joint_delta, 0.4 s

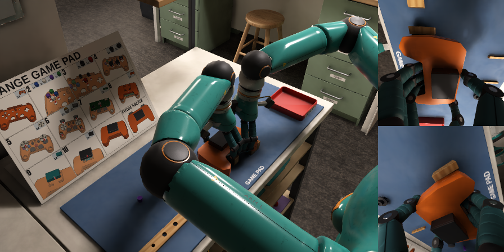R joints 116 65 -78 110 -82 79 102, 496 -116 44, 7 11 -99, -86 52 0, 73, tips 0 -47 145, 12 42 146, -12 44 146. L joints 127 38 -84 86 -74 80 73, 505 -45 62, -1 -11 -99, 100 -4 0, 66, tips 0 44 145, 12 -39 146, -12 -38 146. Torso joints 380. Base. Camera 147 525 720, 47 -58 -66, -78 -63 0

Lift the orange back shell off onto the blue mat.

R497494495500492497504483t500532494i500475496m500473496 L505505504497503508495482t500468493i500525495m500525495 B500500500
